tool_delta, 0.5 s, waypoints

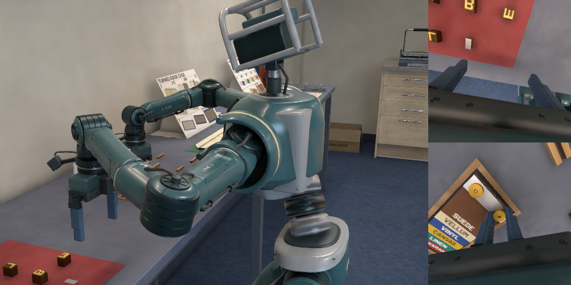R -245 523 1467, 1 100 -1, -67 1 75, 20. L -251 442 959, 0 100 0, 38 0 93, 109. Base. Camera 557, 0 26 97, 100 0 0

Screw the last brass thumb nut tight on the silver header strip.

R501500500500500542490 L500500500501501499500 B500500500
